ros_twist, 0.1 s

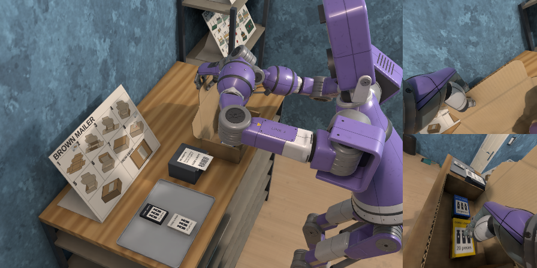R 503 -157 860, 1 0 -100, 44 90 0, 0, tips 15 55 119, 22 46 124, 6 50 124, -13 50 122. L 595 -64 1090, 20 0 -98, -98 1 -20, 0, tips 16 -40 124, 21 -51 126, 6 -52 124, -12 -52 121. Base. Camera 66 1130 2067, 30 -66 -68, -91 -41 0

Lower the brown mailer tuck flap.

right_twist: {linear: {x: 0.000, y: 0.000, z: 0.000}, angular: {x: 0.00, y: 0.00, z: 0.00}}
right_gripper: {position: 0.000}
right_thumb: {thumb_x: 0.000, thumb_y: 0.000, thumb_z: 0.000}
right_index: {index_x: 0.000, index_y: 0.000, index_z: 0.000}
right_middle: {middle_x: 0.000, middle_y: 0.000, middle_z: 0.000}
right_ring: {ring_x: 0.000, ring_y: 0.000, ring_z: 0.000}
left_twist: {linear: {x: -0.007, y: 0.000, z: 0.001}, angular: {x: 0.02, y: -0.43, z: -0.02}}
left_gripper: {position: 0.000}
left_thumb: {thumb_x: 0.000, thumb_y: 0.000, thumb_z: 0.000}
left_index: {index_x: 0.000, index_y: 0.000, index_z: 0.000}
left_middle: {middle_x: 0.000, middle_y: 0.000, middle_z: 0.000}
left_ring: {ring_x: 0.000, ring_y: 0.000, ring_z: 0.000}
cmd_vel: {linear: {x: 0.000, y: 0.000}, angular: {z: 0.00}}
